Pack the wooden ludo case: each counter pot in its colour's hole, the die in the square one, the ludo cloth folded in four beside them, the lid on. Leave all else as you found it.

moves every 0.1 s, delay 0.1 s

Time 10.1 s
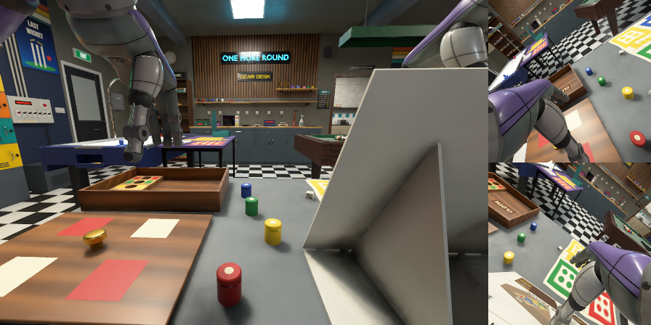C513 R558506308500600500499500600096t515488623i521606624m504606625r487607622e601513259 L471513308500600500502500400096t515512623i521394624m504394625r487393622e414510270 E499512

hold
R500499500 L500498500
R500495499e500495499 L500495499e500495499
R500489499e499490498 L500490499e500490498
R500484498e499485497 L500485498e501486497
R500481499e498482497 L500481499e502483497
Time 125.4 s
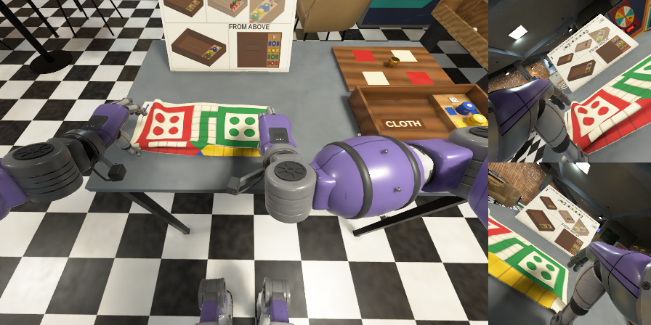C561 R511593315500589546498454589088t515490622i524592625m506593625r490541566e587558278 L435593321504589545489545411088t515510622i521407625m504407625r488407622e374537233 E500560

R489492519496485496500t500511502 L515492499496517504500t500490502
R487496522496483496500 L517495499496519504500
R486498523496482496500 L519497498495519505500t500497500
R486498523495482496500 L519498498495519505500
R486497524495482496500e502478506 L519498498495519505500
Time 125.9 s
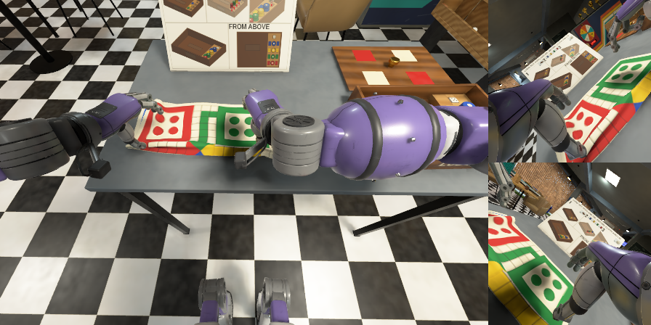C561 R505591325496592539472462588077t515500624i524593625m506593625r490541566e590550280 L443590320508593537460537416077t515499624i521407625m504407625r488407622e374535234 E500560

R486498522496482497500e499479507 L519498498496519504500
R485499521496482497500 L519498498496519504500
R485499520495482496500 L520498498496519505500
R485498519495482496500 L520498498495519505500e506498521
R486498517495482496500 L521498498495519505500
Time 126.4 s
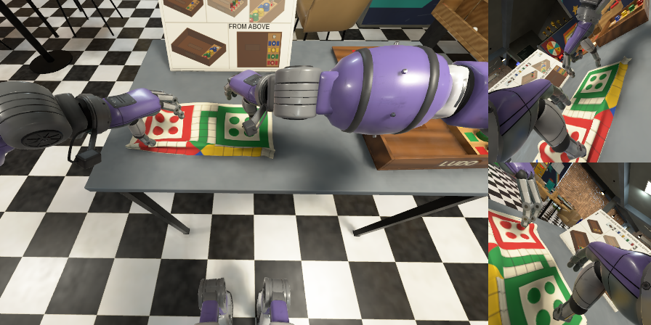C561 R497590337492596527440473575077t515500624i524593625m506593625r490541566e588538285 L455589318511596524428525435077t515499624i521407625m504407625r488407622e376536243 E500560

R485498516495482496500 L520498498495519505500
R481498516495483497500 L519499497495519505500
R477498516496483497500 L519499498495519504500
R475498513496483496500 L518500499496519504500
R475497510496483496500 L516502499496519505500
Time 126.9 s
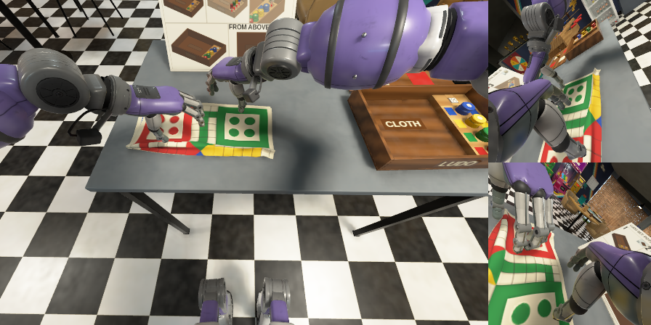C561 R486590345492598516417484553077t515500624i524593625m506593625r490541566e574525292 L465589317509599513408513462077t515499624i521407625m504407625r488407622e382537256 E500560

R474497507496483496500 L513505499495518505500
R474499504495482496500e468507508 L511508499495518505500
R477503502495482496500 L508512500496518505500
R481507501495482496500 L505514500496518504500e515504520
R487512501496483496500 L503513500496514503500
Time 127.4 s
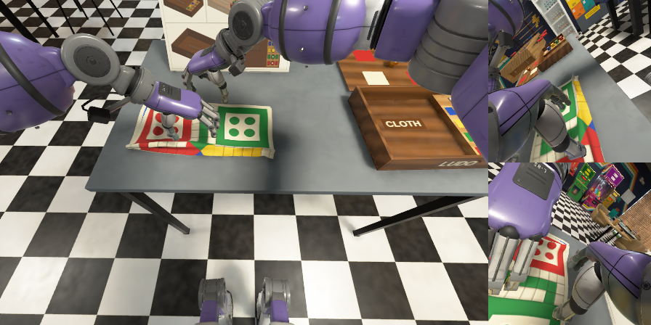C561 R475590347495600507404493529077t515500624i524593625m506593625r490541566e561527296 L470593316503600504400504491077t515499624i521407625m504407625r488407622e388539266 E500560

R490515500496484496500 L501511500497511503500
R495515500497487497500 L500506500499506502500
R498513500498490498500
R500508500499495499500
R500503500
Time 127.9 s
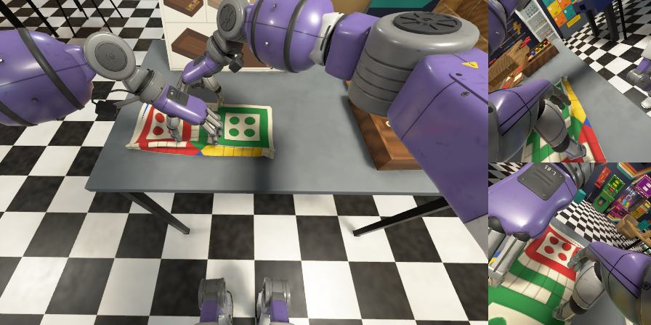C561 R471596347500600500400500505077t515500624i524593625m506593625r490541566e547537296 L470597316500600500400500505077t515499624i521407625m504407625r488407622e393540271 E500560

hold
hold
R500509502t500505500i500494500m500495500 L500509502t500494500i500505500m500505500r500504500
R500518504 L500518504
R500522505t500505500i500494500m500495500 L500522505t500494500i500505500m500505500r500504500
R500518505t500505500i500494500m500495500 L500518505t500495500i500505500m500505500r500505500
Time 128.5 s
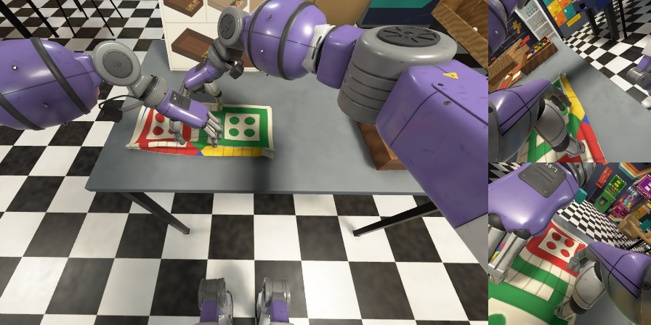C561 R471602348500600500400500505068t515505624i524587625m506588625r490541566e544540296 L470601317500600500400500504068t515494624i521411625m504412625r488411622e393542271 E500560

R500511502t500505500i500494500m500495500 L500511503t500495500i500505500m500505500
Rt500505500i500494500m500495500 L500504501t500495500i500505500m500505500r500505500
Rt500505500i500495500m500495500 Lt500495500i500505500m500505500r500505500
Rt500505500i500495500m500495500 Lt500495500i500505500m500505500r500505500
Rt500505500i500495500m500495500 Lt500495500i500505500m500505500r500505500
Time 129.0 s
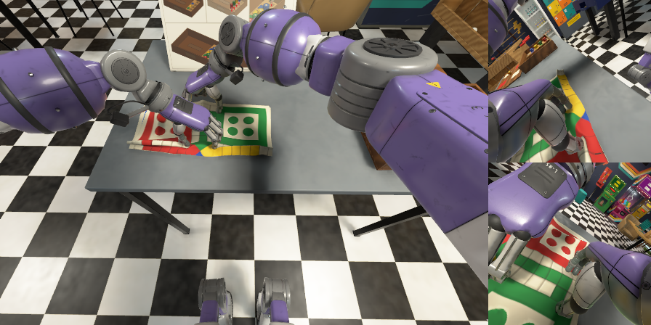C561 R471604349499600500400499505057t515509624i524579625m507582625r490541566e541542295 L471604318501600500400501504056t515489624i521417625m504418625r488418622e395544272 E500560

Rt500505500i500495500 Li500505500m500504500r500505500
Rt500505500i500495500m500496500 Lt500496500i500505500m500504500r500505500
Rt500505500i500495500m500496500 Lt500496500i500505500m500504500r500505500
Rt500505500i500495500m500496500 Lt500496500i500505500m500504500r500505500
Rt501505500i500495500m500496501 Lt500496500i500505500m500504500r500506500
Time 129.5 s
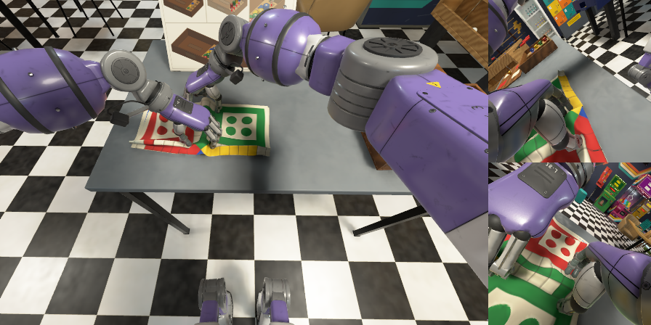C561 R471604349499600500400499505046t514513624i524573625m506576625r490541566e541542295 L471604318501600500400501504046t515485624i521422625m504424625r488426622e395544272 E500560

Rt501505500i500495500m500496501 Lt500496500i500505500m500504500r500506500
Rt501505500i500495500m500496500 Lt500496500i500505500m500504500r500506500
R501505500t500505500i500495500m500495500 Lt500496500i500505500m500504500r500506500
Rt500505500i500495500m500496500 Lt500496500i500505500m500504500r500506500
Rt500505500i500495500m500496500 Lt500496500i500505500m500504500r500506500
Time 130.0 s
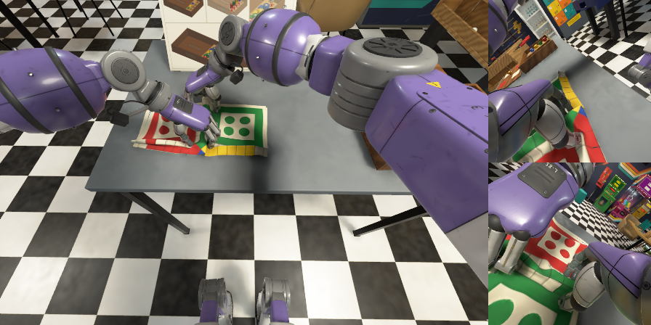C561 R471604349499600500400499505035t515518624i524566625m506569625r490541566e541542296 L471604318501600500400501504036t515480624i521428625m504430625r488435622e395544272 E500560

Rt500505500i500495500m500496500 Lt500495500i500505500m500504500r500506500
Rt500505500i500495500m500496500 Lt500495500i500505500m500504500r500506500
Rt500505500i500495500m500496500 Lt500495500i500505500m500504500r500506500
Rt500506500i500495500m500496501 Lt500495500i500505500m500504500r500506499
Rt500506500i500495500m500496501 Lt501495500i500505500m500504500r500506499
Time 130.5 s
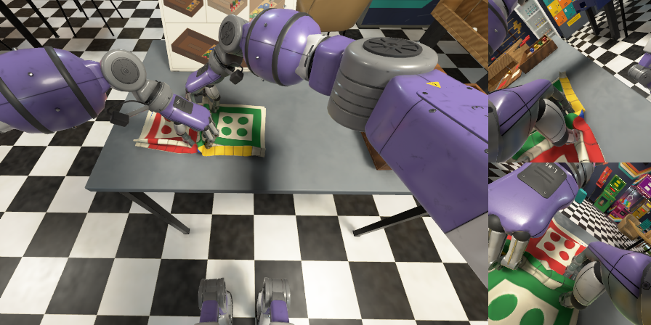C561 R471604349499600500400499505023t515523624i524559626m506563625r490541566e541542296 L471604318501600500400501504025t514475624i521434625m504436625r488444622e395544272 E500560

Rt500506500i500494500m500495500 Lt501495500i500505500m500504500r500506500
Rt501506500i500494500m500495500 Lt500494500i500505500m500504501r500505500
Rt501506500i500494500m500495500 Lt500494500i500505500m500504501r500504500
Rt500506500i500494499m500495500 Lt500494500i500506500m500505500
Rt500506500m500495500 Lt500494500i500506500m500505500
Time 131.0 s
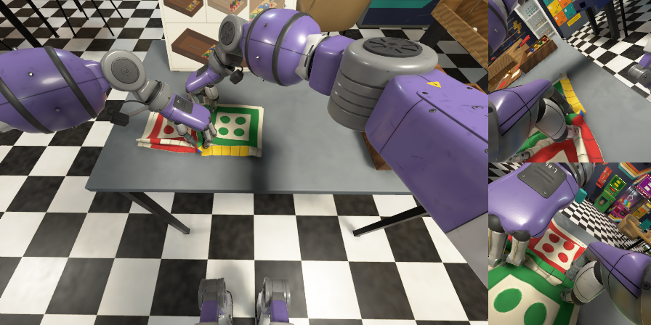C561 R471604349499600500400499505008t515530625i524551626m507555625r490541566e541542296 L471604318501600500400501504011t515468625i521441626m504443625r487451622e395544272 E500560

R501503500t500503500m500495500 L498503500t500493500i500506500m500505500
R501495499m500495500 L498495501t501493500i500507500m500505500
R501485499t501506499i499497499m500499500e507488503 L499484502t501497499i500508499m500506500
R500472499t501514497i498494498m499496498r500500499e508481504 L500472502t501494498i500505498m500502499
R500463499t502522493i496491496m499493495r500500497e507478504 L500463500t501484496i499508497m500503498
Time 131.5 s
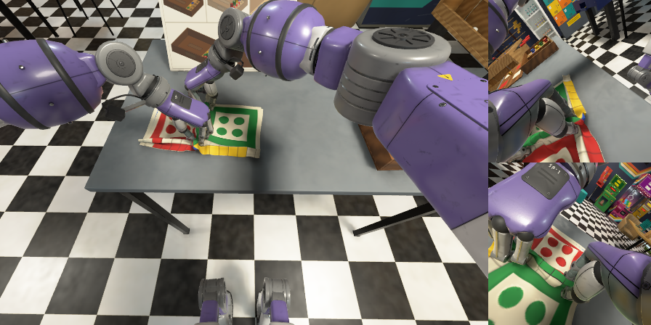C561 R472598348500600500400500505001t514533625i525548625m507550626r490541566e544538296 L470598318500600500400500504002t515467626i522449626m504450626r487452622e394542272 E500560

R500455500t503525490i495489495m499490494e507475503 L500455499t502476493i498511496m501505497
R500449501t503525490r500500497e505472502 L500449500t503471489i498514494m501508496
R500445500t503524491i497488495r500500497e503470501 L500445500i498516493
R500444500e500470500 L500445500
R500446500r500500497e497472499 L500447500
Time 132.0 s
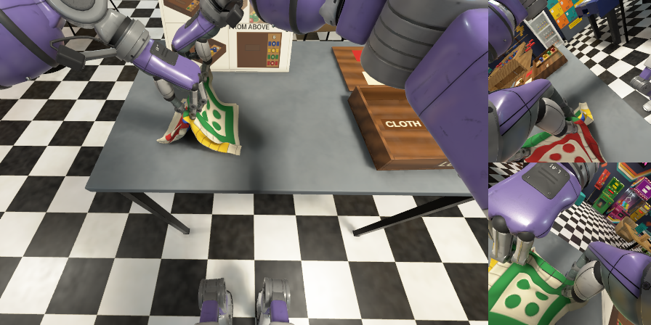C561 R471574348500600500400500505000t514535625i522548625m508550625r490541561e546526297 L470574318500600501400500504001t514464626i519447626m504448626r487452622e393533272 E500560

R500449500e495475498 L500449500
R500459500r500501497e494480498 L500458500
R500470500r500501497e494485499 L501469500i502516494
R500484499e496491499 L501485500
R500494500r500501498
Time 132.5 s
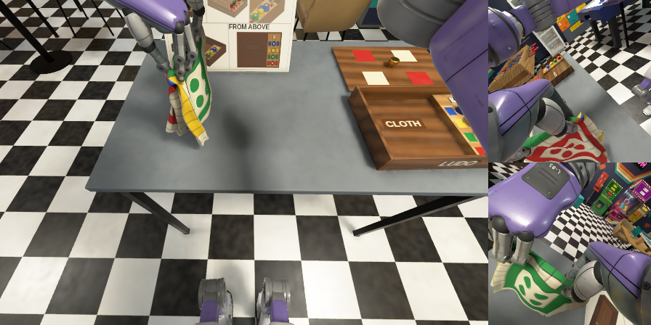C561 R471552348500600500400500505000t514534625i523548625m508550625r490542557e544514296 L470552318500600500400500504001t514464626i520448626m504448626r487452622e394524274 E500560

L499500500
Rr500501499
hold
hold
hold
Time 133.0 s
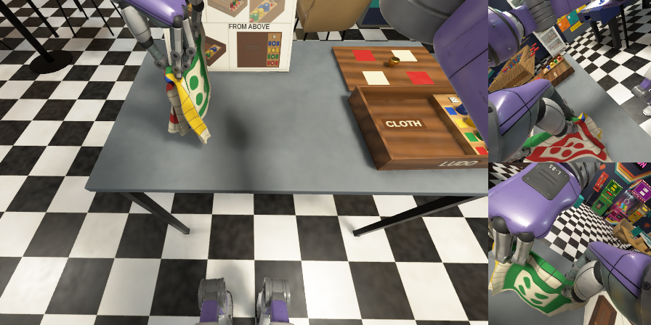C561 R471552348500600500400500505000t514534625i523548625m508550625r490543555e544513296 L470551318500600500400500504001t514464626i521448626m504448626r487452622e395523275 E500560

hold
hold
hold
hold
hold
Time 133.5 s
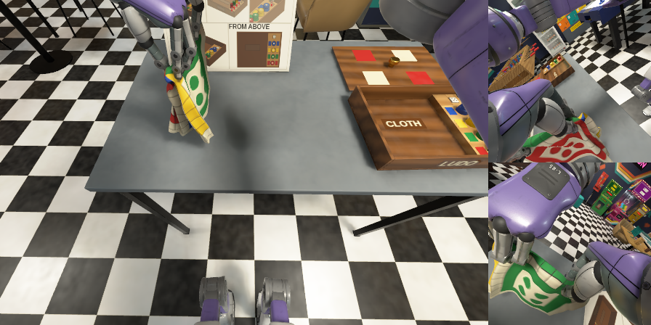C561 R471552348500600500400500505000t514534625i523548625m508550625r490543555e544513296 L470552318500600500400500504001t514464626i521448626m504448626r487452622e395523275 E500560

B502496500
B504491500
B506486500
B508482500
B510478500
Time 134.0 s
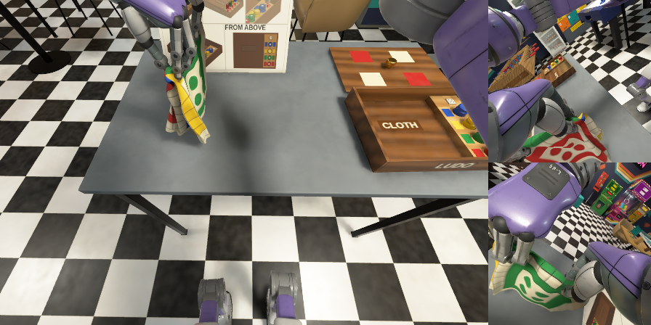C561 R472552348500600500400500505000t514534625i523548625m508550625r490543555e544513296 L470552318500600500400500504001t514464626i521448626m504448626r487452622e395523275 E500560

B511475500
B513471500
B514468499
B515465499
B516464500
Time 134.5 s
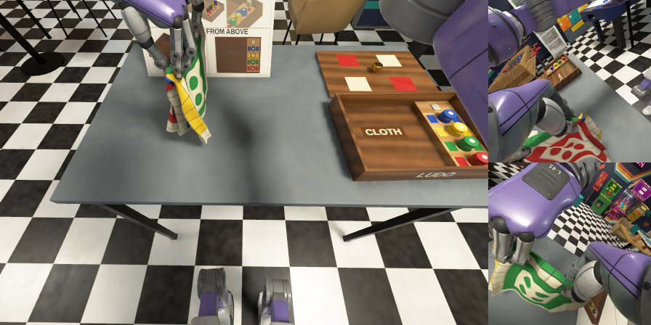C561 R472552348500600500400500505000t514534625i523548625m508550625r490543555e544513296 L470552318500600500400500504001t514464626i521448626m504448626r487452622e395523275 E500560

B517463500
B517461500
B517462500
B517462500
B517463500
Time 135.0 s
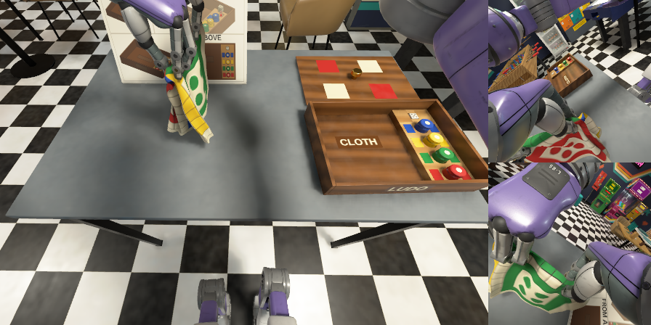C561 R471552348500600500400500505000t514534625i523548625m508550625r490543555e544513296 L470552318500600500400500504001t514464626i521448626m504448626r487452622e394523275 E500560

B516464500
B515466499
B513470499
B512472500
B511476500
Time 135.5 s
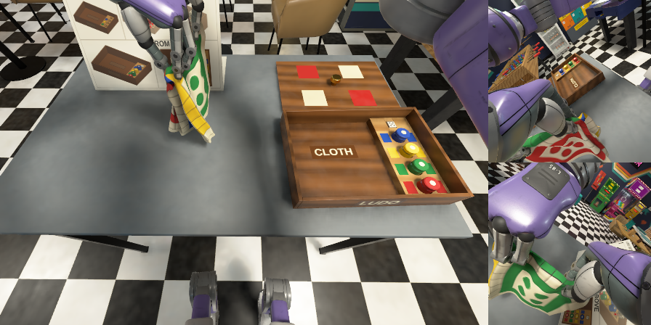C561 R471552348500600500400500505000t514534625i523548625m508550625r490543555e542513295 L470552318500600500400500504001t514464626i521448626m504448626r487452622e393523274 E500560

B509480500
B507484500
B505488500
B503493500
hold
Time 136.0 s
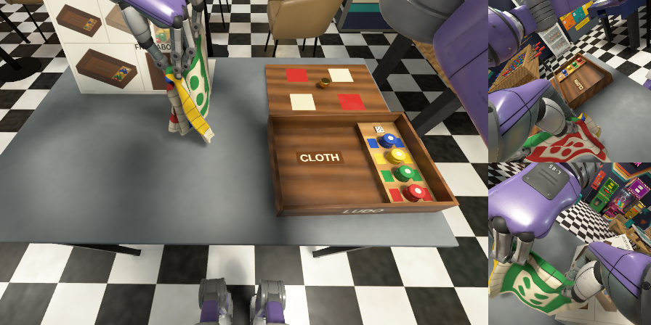C561 R471552348500600500400500505000t514534625i523548625m508550625r490543555e544513296 L470552318500600500400500504001t514464626i521448626m504448626r487452622e394523274 E500560

hold
hold
hold
hold
hold
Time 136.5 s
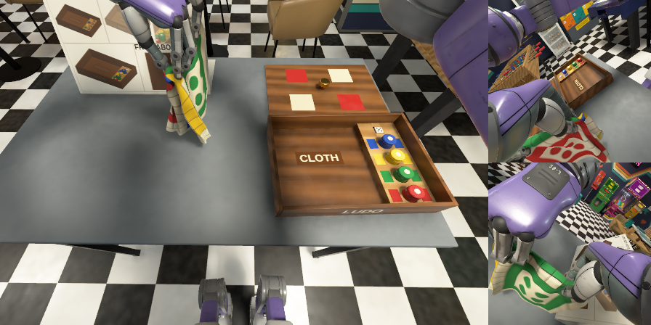C561 R471552348500600500400500505000t514534625i523548625m508550625r490543555e544513296 L470552318500600500400500504001t514464626i521448626m504448626r487452622e395523275 E500560

hold
hold
R508500491500499500500 L508501491
R516501480500498500500 L518502480500499500500
R526501469500498500500 L528502468500498500500
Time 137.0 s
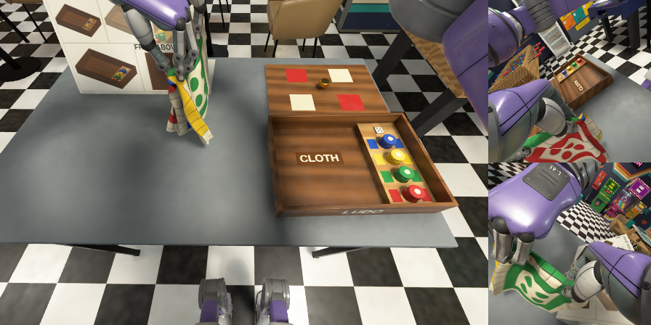C561 R475552344500600500400500504000t514534625i523548625m508550625r490543555e551513296 L474552314500600500400500504001t514464626i521448626m504448626r487452622e395523274 E500560

R532502462500498500500 L533502461500498500500
R535503459500498500500e556496487 L536503459500498500500e506494505
R536504458500497500500e554496483 L538504458500498500500e510493509
R538506461499497500500e549500481 L540506462500498500500e515493514
R541509465e547505479 L542509466499498499500e523494519
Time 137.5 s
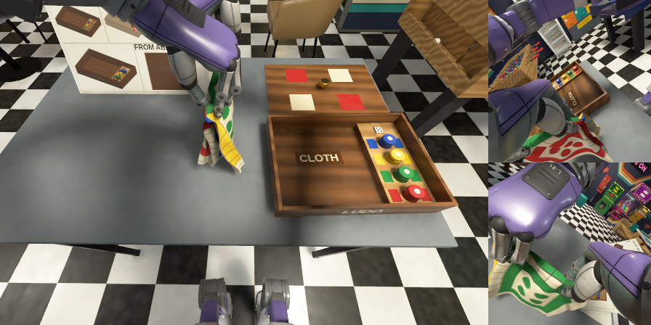C561 R492554324500600501400500500000t514534625i523548625m508550625r490543555e579512289 L492554294499600501400499500001t514464626i521448626m504448626r487452622e399520278 E500560

R543513474499499500500e543509478 L544513474499498499500e530495523
R543516484e538511478 L544516483
R544522492e534514479 L544521491
R542525498 L541525499
R538530501 L537530502
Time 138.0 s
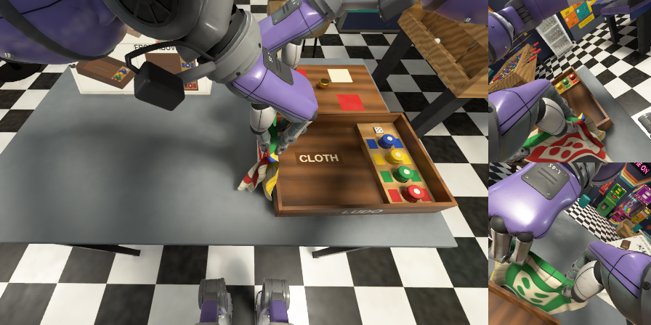C561 R512562315500600501400500499000t514534625i523548625m508550625r490543555e596516279 L513562285500600500400500498001t514464626i521448626m504448626r487451622e413519288 E500560

R533533501 L533533502
R528536501 L527536501
R525538501e511514488 L525538501
R525537501 L524539502
R526536501 L525538502
